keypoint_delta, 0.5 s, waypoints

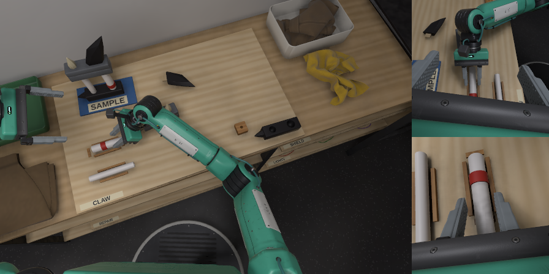R -316 946 324, -67 71 -23, -32 0 95, 38. L -367 656 285, 76 61 21, 17 12 -98, 110. Base. Camera 1002, 0 94 33, 100 0 0

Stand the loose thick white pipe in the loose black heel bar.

R481523494500500500500500500 L500500500500500500500500500 B500501500
